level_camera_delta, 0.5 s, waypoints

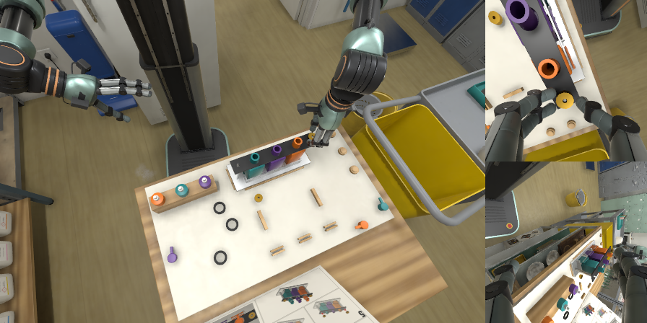R -266 496 363, 74 65 16, 65 -76 10, 126, tips 0 -75 146, 12 74 147, -12 74 147. L 232 539 312, -1 100 0, 8 0 100, 27, tips 0 22 146, 12 -22 147, -12 -21 146. Base. Camera 692, 5 92 38, 100 -5 0

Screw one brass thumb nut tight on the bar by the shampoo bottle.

R500500500t500500500i500500500m500500500 L498500500500366500501t500500500i500500500m500501500 B500500500
